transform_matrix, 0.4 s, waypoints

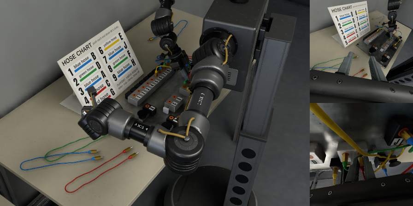R 249 -148 79, -50 0 -87, 1 -100 0, 13. L 385 436 329, 30 -81 -50, -94 -34 0, 40. Base. Camera -115 1291 1232, 26 -70 -67, -93 -36 1
right matrix: 0.865 0.009 -0.501 0.249 0.009 -1.000 -0.003 -0.148 -0.501 -0.002 -0.865 0.079; gripper: 0.013
left matrix: 0.168 -0.940 0.296 0.385 -0.471 -0.340 -0.814 0.436 0.866 -0.003 -0.500 0.329; gripper: 0.040
base: 0.000 0.000 0.000

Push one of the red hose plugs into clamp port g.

right matrix: 0.865 0.010 -0.501 0.249 0.009 -1.000 -0.004 -0.148 -0.501 -0.001 -0.865 0.076; gripper: 0.000
left matrix: 0.168 -0.940 0.296 0.386 -0.471 -0.340 -0.814 0.436 0.866 -0.003 -0.500 0.329
